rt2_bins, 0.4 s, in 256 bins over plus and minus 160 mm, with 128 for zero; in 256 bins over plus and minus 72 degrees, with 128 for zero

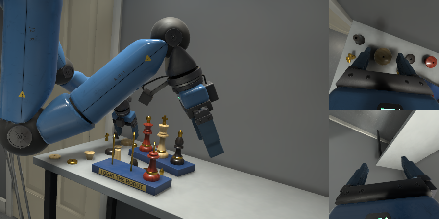R 375 -358 281, 41 -20 -89, 49 87 3, 94. L 647 440 48, 40 25 -88, 53 -85 0, 74. Base. Camera -95 -835 467, 58 79 -19, 81 -57 10

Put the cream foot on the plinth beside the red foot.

0 128 128 128 128 128 128 0 129 128 127 128 128 128 54 128 128 128
